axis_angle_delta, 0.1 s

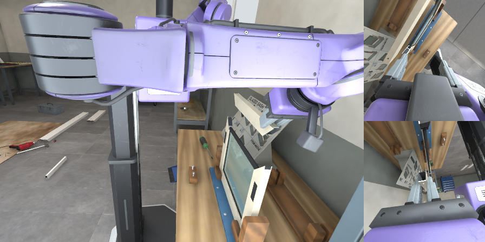R 286 -369 349, 11 72 -68, -99 15 -1, 17. L 224 -166 401, 7 -25 -96, -96 -29 0, 85. Base. Camera 6 -730 496, 16 92 -37, 99 -15 5

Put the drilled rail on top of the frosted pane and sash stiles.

right position: -2.5 -3.2 -2.9; rotation: 0.55 0.83 -0.08 1.1; gripper: 0.0
left position: 0.0 0.0 0.0
base: 0.0 0.0 0.0
